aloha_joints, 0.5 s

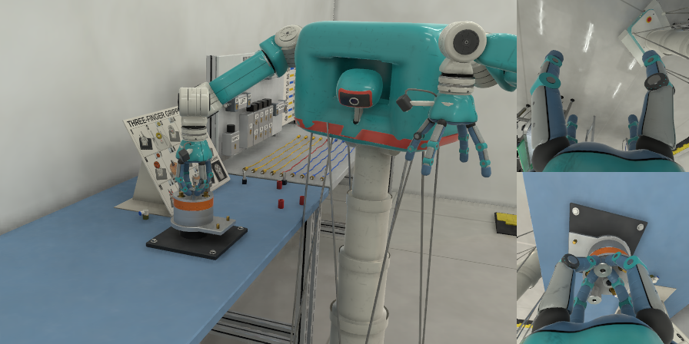R joints 47 34 -44 93 57 -101 150, 469 -196 143, 0 0 -100, -14 -99 0, 17, tips 0 -14 122, 14 0 123, 0 16 122, -16 0 122. L joints 38 81 -24 128 -86 101 -37, 338 367 305, 0 0 -100, 0 -100 0, 126, tips 0 73 123, 73 0 123, 0 -73 123, -73 0 123. Torso joints 552. Base. Camera 1255 792 536, -69 -68 -26, -71 71 3
[0.658, 1.422, -0.421, 2.226, -1.499, 1.767, -0.646, 1.00, 0.000, 0.073, 0.123, 0.073, 0.000, 0.123, 0.000, -0.073, 0.123, -0.073, 0.000, 0.123, 0.824, 0.599, -0.767, 1.625, 1.003, -1.768, 2.625, 0.13, 0.000, -0.014, 0.122, 0.014, 0.000, 0.123, 0.000, 0.016, 0.122, -0.016, 0.000, 0.122, 0.552, 0.000, 0.000, 0.000]

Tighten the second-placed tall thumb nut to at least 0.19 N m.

[0.656, 1.424, -0.420, 2.226, -1.498, 1.766, -0.646, 1.00, 0.000, 0.073, 0.123, 0.073, 0.000, 0.123, 0.000, -0.073, 0.123, -0.073, 0.000, 0.123, 0.816, 0.590, -0.750, 1.627, 0.991, -1.783, 2.805, 0.02, 0.000, 0.002, 0.112, -0.013, 0.000, 0.105, 0.000, -0.010, 0.106, 0.009, 0.000, 0.106, 0.552, 0.000, 0.000, 0.000]
